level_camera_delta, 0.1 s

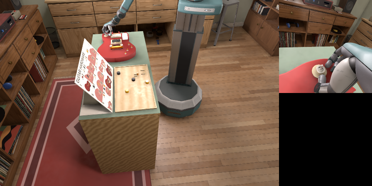R -313 824 1518, -23 92 -32, -81 0 58, 13, tips 18 27 107, 18 66 108, 7 44 74. Base. Camera 1728, -2 72 69, 100 2 0

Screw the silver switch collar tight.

R499502499517479491502t497499500i500502500m500500500 B500500500
